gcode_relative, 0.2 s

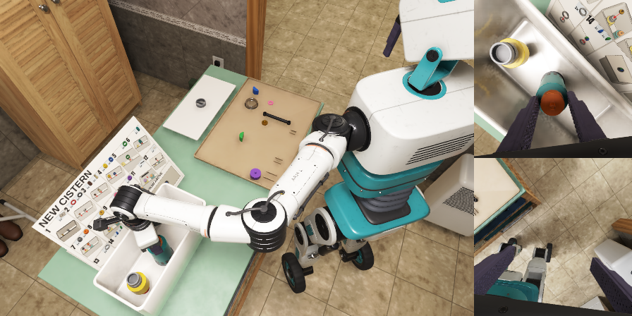R 336 -191 1179, 0 0 -100, 0 -100 0, 128. L 14 743 966, 0 0 -100, 99 16 0, 48. Base. Camera -344 604 1849, 53 -16 -83, -30 -96 0

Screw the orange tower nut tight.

T2 G91 G1 X0.0 Y-0.1 Z0.8 A-0.1 B0.1 C23.6 S48.0
